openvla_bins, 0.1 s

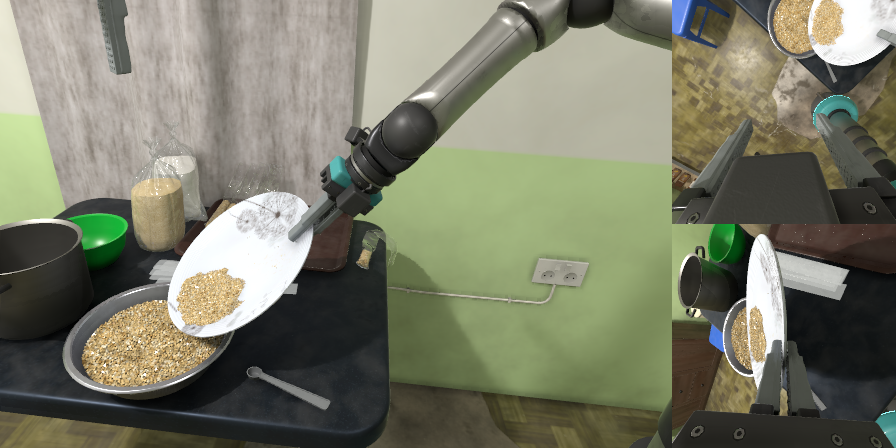R -55 17 643, -65 60 47, 75 44 49, 6. L -190 -108 271, -5 88 47, 77 -26 58, 80. Camera 510, 5 -88 -47

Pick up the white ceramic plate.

127 127 127 130 128 127 1 128 128 128 128 128 128 255
